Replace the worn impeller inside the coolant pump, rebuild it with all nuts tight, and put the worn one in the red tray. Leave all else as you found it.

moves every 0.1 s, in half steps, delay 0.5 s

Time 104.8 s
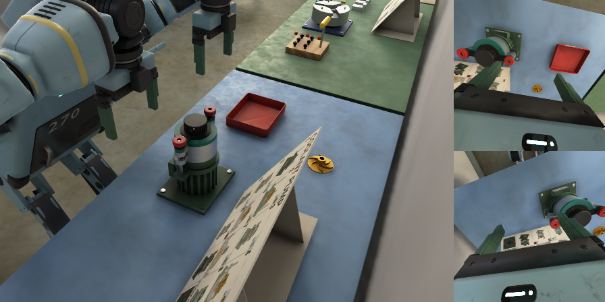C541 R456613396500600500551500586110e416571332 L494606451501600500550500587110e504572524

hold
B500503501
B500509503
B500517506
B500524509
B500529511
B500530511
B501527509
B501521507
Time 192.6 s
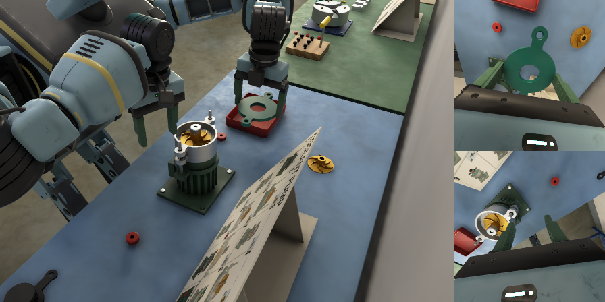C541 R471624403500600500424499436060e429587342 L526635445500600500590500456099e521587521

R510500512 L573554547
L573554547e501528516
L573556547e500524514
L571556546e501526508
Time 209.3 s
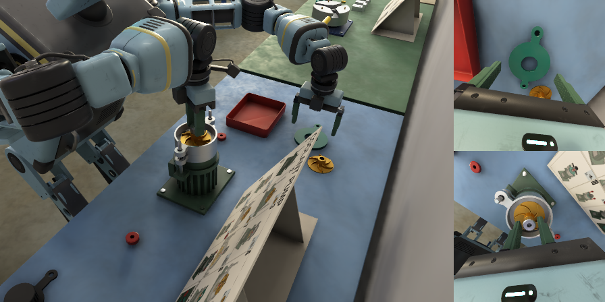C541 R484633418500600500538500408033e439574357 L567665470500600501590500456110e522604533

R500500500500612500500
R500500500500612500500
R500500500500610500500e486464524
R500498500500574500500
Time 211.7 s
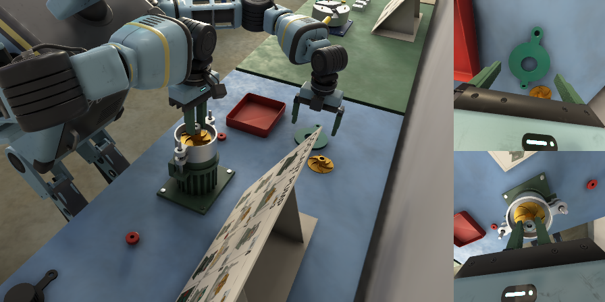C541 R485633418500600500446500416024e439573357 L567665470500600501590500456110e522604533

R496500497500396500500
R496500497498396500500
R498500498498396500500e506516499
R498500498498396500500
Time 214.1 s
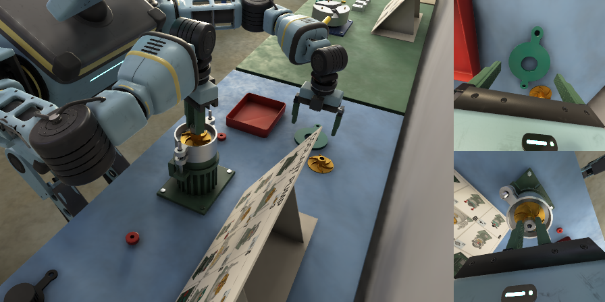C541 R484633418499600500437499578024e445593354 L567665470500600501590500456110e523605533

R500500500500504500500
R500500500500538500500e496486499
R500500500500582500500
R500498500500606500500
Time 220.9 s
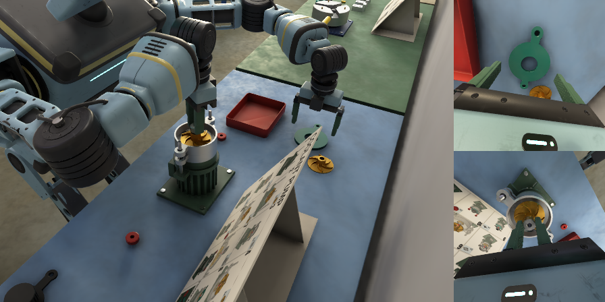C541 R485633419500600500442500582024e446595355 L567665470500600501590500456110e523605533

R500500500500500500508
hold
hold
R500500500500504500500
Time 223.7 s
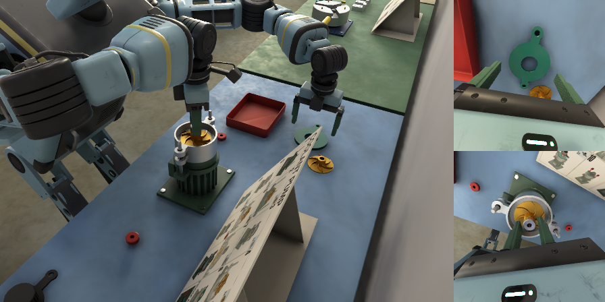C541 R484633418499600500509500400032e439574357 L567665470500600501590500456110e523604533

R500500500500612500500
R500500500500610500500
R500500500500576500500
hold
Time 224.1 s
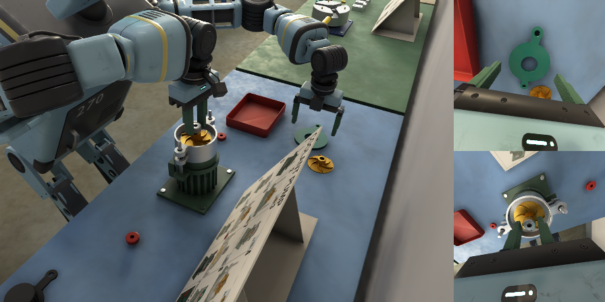C541 R484633419500600500425500434032e437566360 L567665470500600501590500456110e522604533

R500500498500506500500
R500500498500500500500
R500500500500498500468
hold
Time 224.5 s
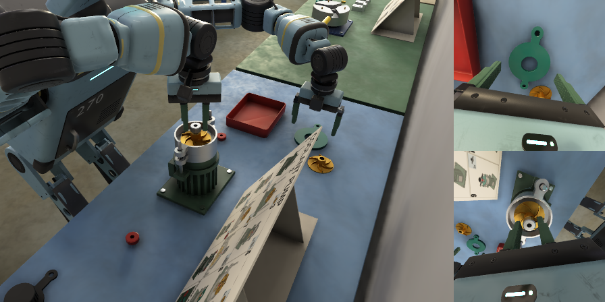C541 R484633419500600500400500501032e434560364 L567665470500600501590500456110e522604533

R500500500500500500500
hold
R500500500500498500500
R500500500500462500500e509526483
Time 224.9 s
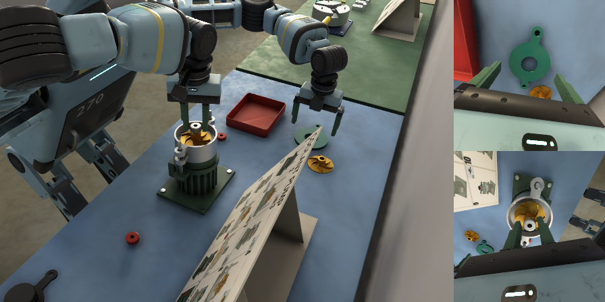C541 R484633418500600500400500504026e434559364 L567665470500600501590500456110e522604533

R500500500500418500500
R500500500500394500500
R500500502500388500500
R500498502500388500500
R500498500500388500500
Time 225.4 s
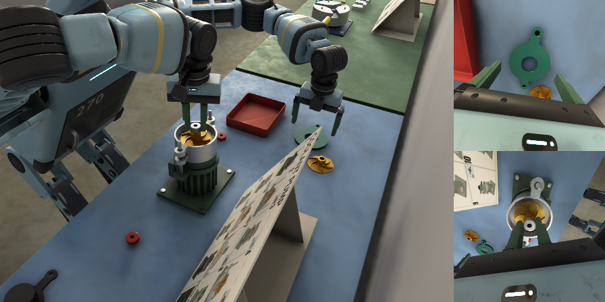C541 R484633418500600500400500500025e435561362 L567665470500600501590500456110e522604533

R500498500500388500500
R500498500500388500500e508526491
R498498500500388500500
R498498500500388500500
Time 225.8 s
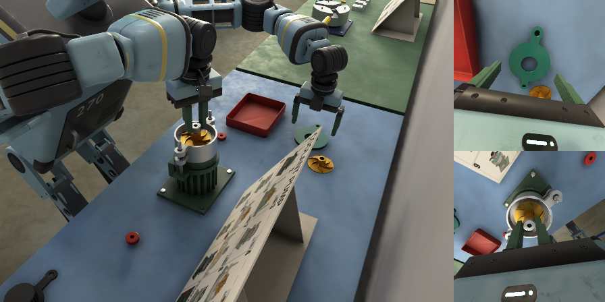C541 R485633418500600500429500430025e438570358 L567665470500600501590500456110e522604533

R498498500498388500500e507520495
R498498500498390500500e502506498
R498498500498392500500
R500496498498390500500
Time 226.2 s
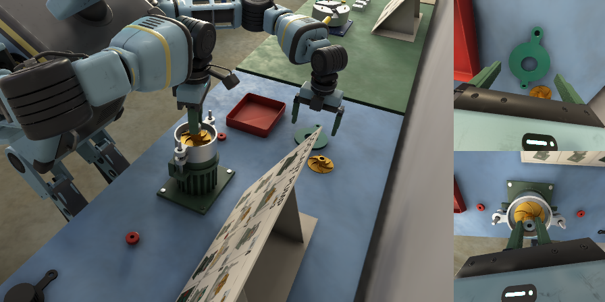C541 R485633419500600500493500400025e439575357 L567665470500600501590500456110e522604533

R500496498498388500500e507520497
R500496498498388500500
R500496498498388500500
R500496498498388500500e506518499
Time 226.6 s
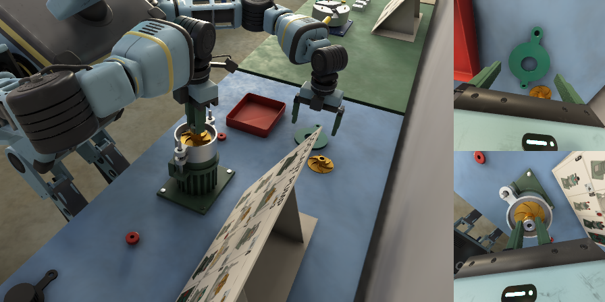C541 R485633419500600500569500427025e441579355 L567665470500600501590500456110e522604533

R500496498498388500500
R500496498498388500500
R500496498498388500500e506516501
R500494498498386500500
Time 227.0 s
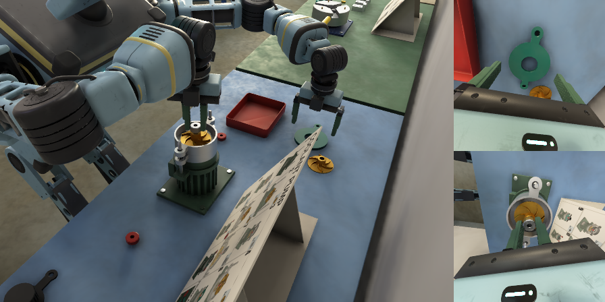C541 R484633419500600500600500501025e442584355 L567665471500600501590500456110e522604533

R502494500498386500500
R500496500500388500500e506512503
R500500500500388500500
R500500500500388500500
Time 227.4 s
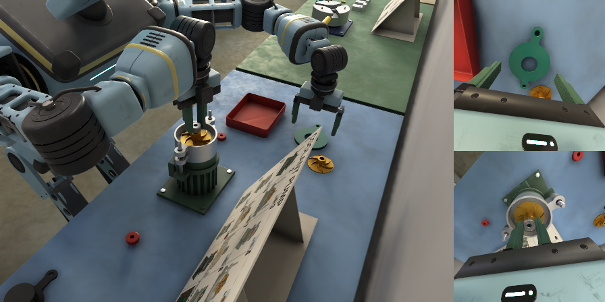C541 R484633419500600500558500581025e444590354 L567665470500600501590500456110e522604533

R500502500498420500500
R500500500498466500500
hold
hold
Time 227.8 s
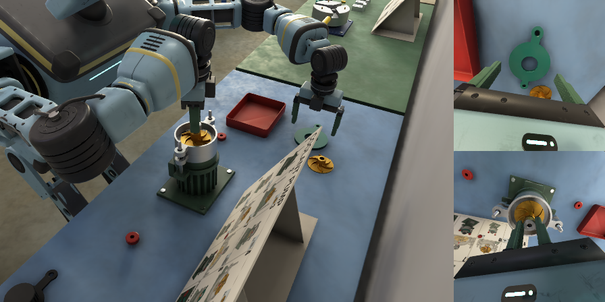C541 R484632418500600500489500599025e445592355 L567665470500600501590500456110e522604533

R500484500e494472501 L487490492500500500460e500500502
R499466496e486452498 L472480483500500500460e500486502
R492458474500508500500e474460484 L454464472500500500460
R485462447502516500500e461478465 L439454462500500500464
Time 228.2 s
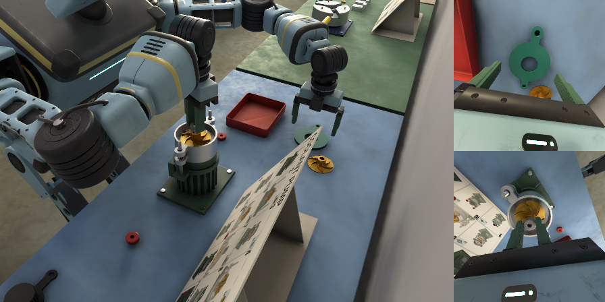C541 R485632418500600500437501578025e446595355 L567665470500600501590500456110e522604532

R479476417502524500500 L429446452
R474494400500528500500 L425444449
R473504396500532502500 L423444451
R474510398500532500500 L423442451
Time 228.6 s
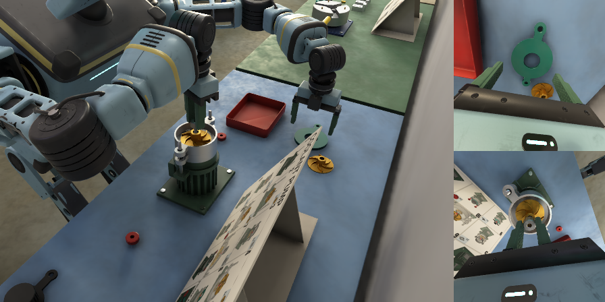C541 R485628418500600499437501578025e445590355 L565663469500600501590500456096e522603533

R476528403500534500500e427520449 L423442453e497466471
R477548409498536500500e430526456 L423444451e495464467
R482568426500536502500e441536464 L423442451e494464461
R487586443500534500500e452544472 L423444451e493466456
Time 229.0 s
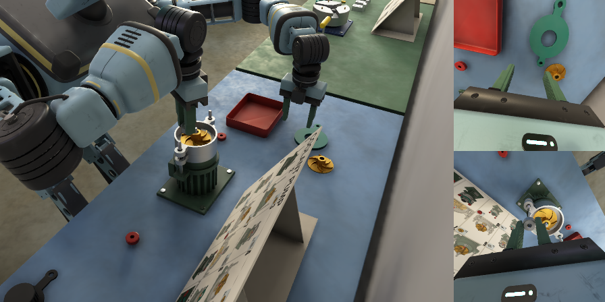C541 R479623400501600500453500588025e430589341 L548651458501600501590500456060e522596530

R491594456500532500500e461544479 L423446451e489462454
R490600462500530500500 L421450448e488464451
R491600466500530500500 L419456448e485466443
R493600468500528500500 L416466445e484470440
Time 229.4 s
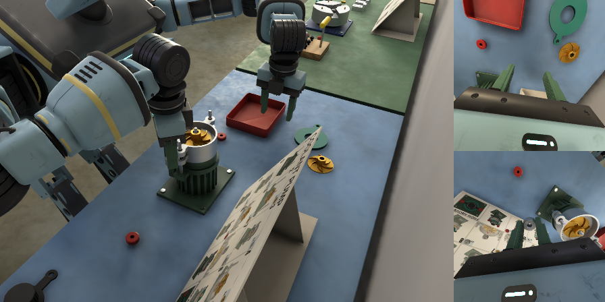C541 R474631380501600500478500597025e415596332 L531639448501600501590499456060e521588523

R494596475500522498500e479550494 L412478445e480474436
R497590481498516498500 L412488445e479480434
R497570491 L417494448e478486438
R500546498500504500500 L429498454e479490444
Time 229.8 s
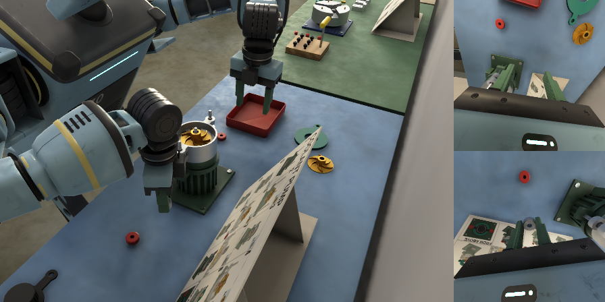C541 R472652370500600500501500600025e407605328 L514627437501600501590500456060e518580512

R500530500 L448500469e484492461
R502520500 L469500481
L487500492
hold
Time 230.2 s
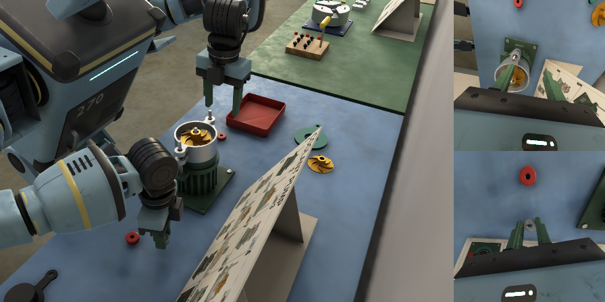C541 R470672365500600500516500599025e404614327 L495623425501600501590500456060e514576498

hold
hold
hold
hold
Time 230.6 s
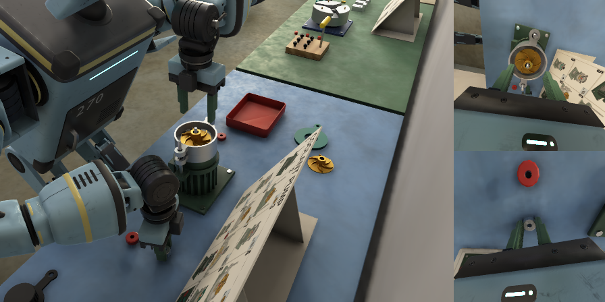C541 R470677365500600500517500599025e404616327 L485623419501600501590500456060e511574491

hold
hold
hold
L502500498
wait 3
R500508500500500500514 L500502498500500500480
hold
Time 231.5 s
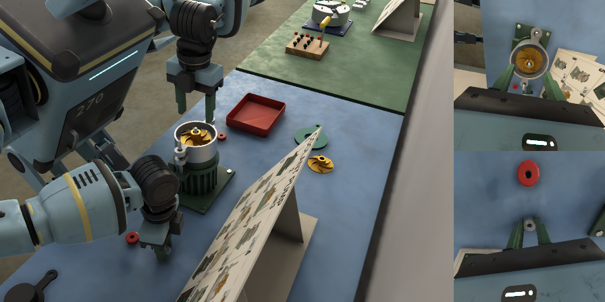C541 R470677365500600500517500599025e404616327 L485623419501600501590500456060e511575491

R500506500 L502500500
hold
R500490502 L500508500
R500478500 L498524500500500502500
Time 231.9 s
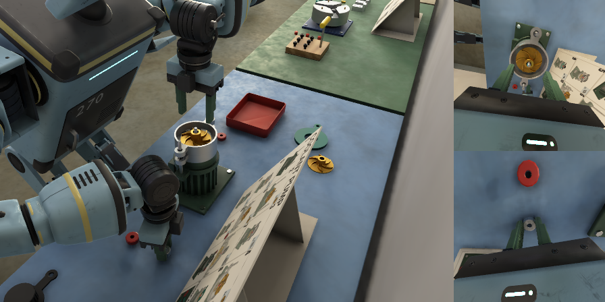C541 R470677365500600500517500599025e404616327 L485623419501600501590500456057e511575491

R500466500 L498542500
R500454500 L500554500
R500452500 L500550500
R498464500 L500536502e506512503
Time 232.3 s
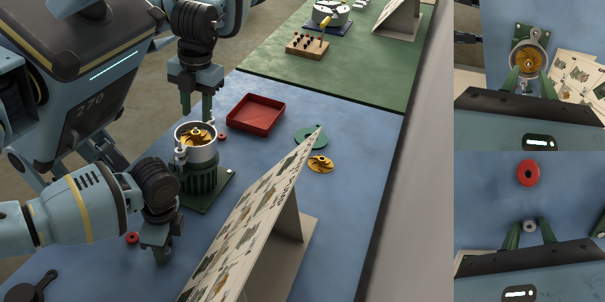C541 R470678365500600500517500599039e404616327 L486623419501600500590500456040e511575491

R500480500 L500520502
L500508500
hold
hold
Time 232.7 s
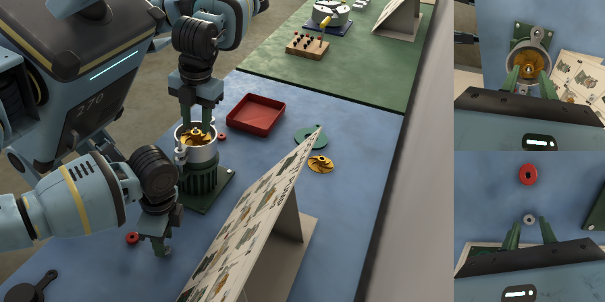C541 R470669365500600500517500599039e404613327 L486634419500600500590500456040e513580491

hold
hold
hold
L498500500
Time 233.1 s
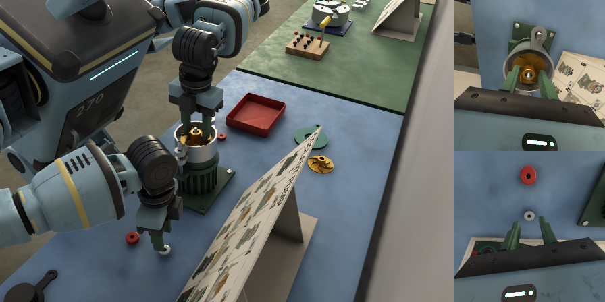C541 R470666365500600500517500599039e404612327 L486636419500600500590500456040e513581491

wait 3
R500500500500542500540 L500500500498500500460
R500500500500584500540
R500500500500602500540
R500500500500604500540
R500500500500604500537e496498497
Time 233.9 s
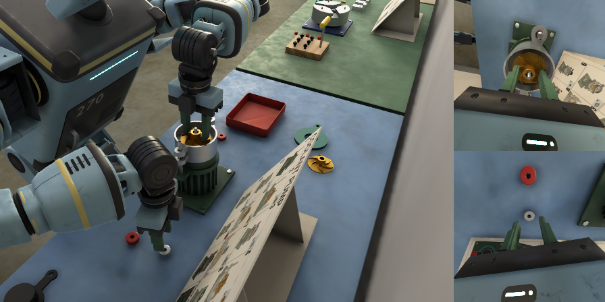C541 R470666365500600500517500599039e404612327 L485636419500600500590500456040e513581491

R500500500502604498500 L500496500
R500500500502604498500 L500482500
R500500500500604500500 L500464500
R500500500500604500500e500498500 L502446500
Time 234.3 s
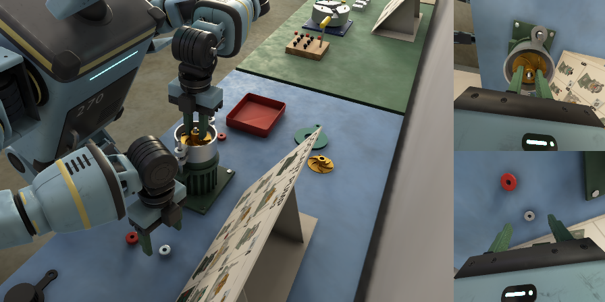C541 R470666365500600500569500572080e404612327 L485636419500600500590500456025e514581491

R500500500500604500500 L506434503
R498500500502604500500 L520438515
R500500500502604500500 L540454529e504482537
R500500500500604500500e500498500 L563476545e513494555
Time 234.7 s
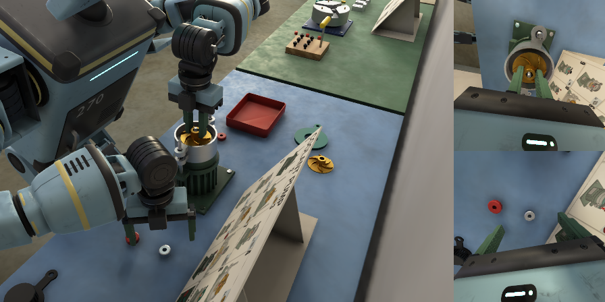C541 R470666365501600500600499503110e404613327 L485634419500600500590500456025e513580491

R500500502500602500500 L580494556e521508566
R500500500500602500500 L583510560e523520567
R500500500500604500500 L581522560e521526566
R500500500500604500500 L574542555e518532560
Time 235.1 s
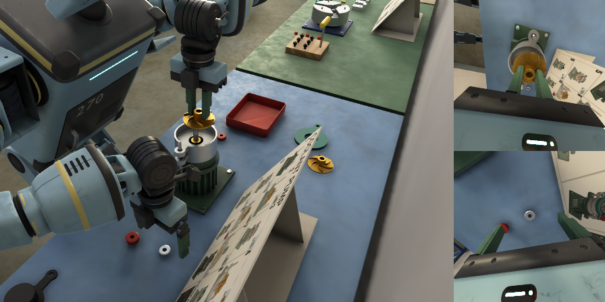C541 R470666365500600500567500426110e404613327 L489620422500600499590500456025e513575496

R500496502500598500500 L565558547
R501488506500566500500 L554576539
R504472515500532500500 L545586534
R508450526500520500500 L539590531e511546530
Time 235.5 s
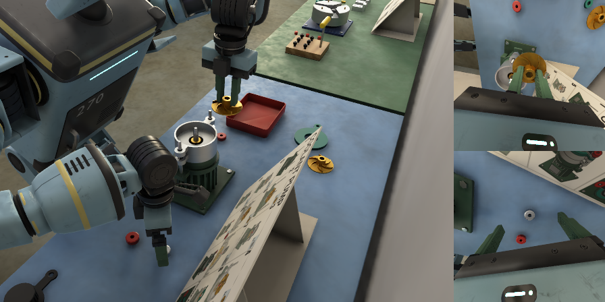C541 R470666365500600500506500400110e404613327 L505621433500600499590500456025e516577507

R509432534500522500500 L538590529e508540526
R510420540500526500500 L538592529
R511414544502528500500 L534592528
R513414547502528500500 L527590521
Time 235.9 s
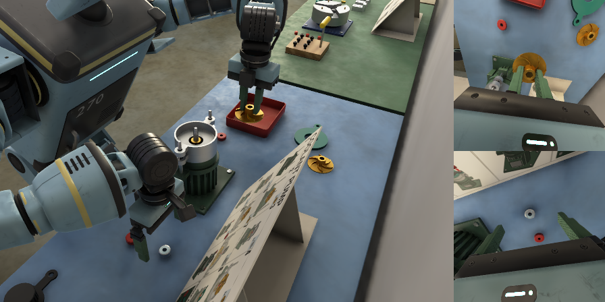C541 R470664366500600500450500414110e404613327 L518635443500600500590500456025e520585519

R512414549500530500500e541446521 L518582513
R513420557500530500500e542428529 L507564507e502526500
R515430565500532500500e545430536 L500542502e501512496
R517444578500534500500e554444543 L500524500
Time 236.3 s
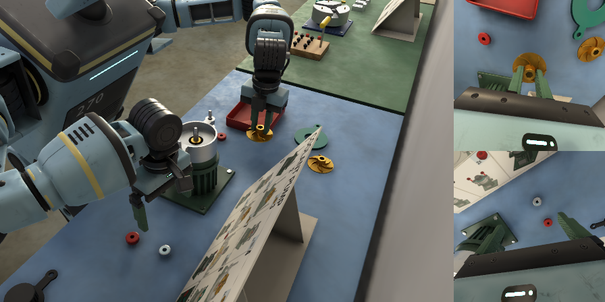C541 R473649374500600500435500424110e410607329 L527655449499600500590500456025e522595525

R520462586502534500500 L500518500
R523480593502532500500
R525492593500530500500 L500506500
R524500585500526500500
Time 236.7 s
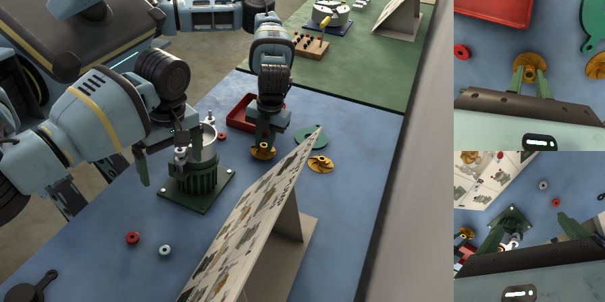C541 R476630387501600500418500443110e422592336 L530672451500600500590500456025e523604527

R520500572500522500500
R514502549502516500500
R507502530502510500500
R504500513
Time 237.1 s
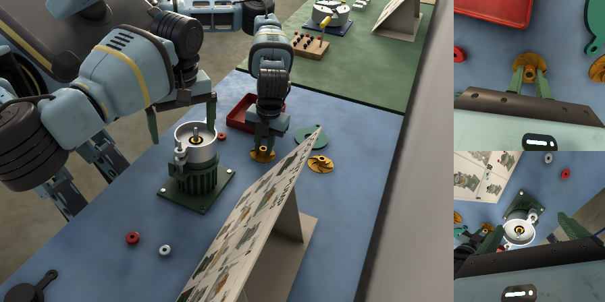C541 R481624406500600500407500464110e435585347 L530673451500600500590500456025e523605527

hold
hold
hold
hold
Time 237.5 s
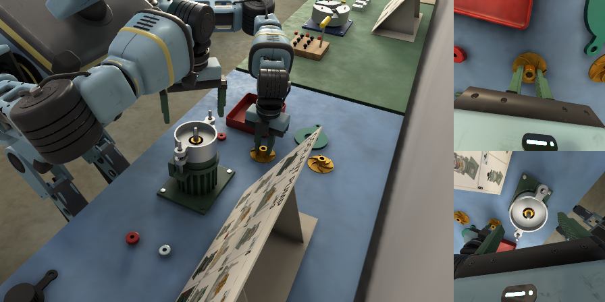C541 R484624418500600500403500477110e442583355 L530673451500600500590500456025e523605527

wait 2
R502512500 L500508500500500500515
R502528500
R500544498
R500552498
R500552498
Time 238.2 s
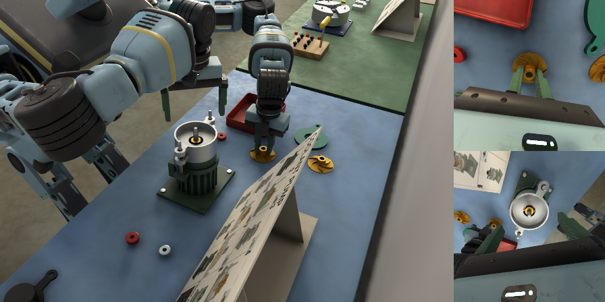C541 R484624418500600500403500477110e443583356 L530673451500600500590500456025e523605527

R502546500 L500498500
R502532500 L500488500
R500520500 L500474500
R500508500 L500458500
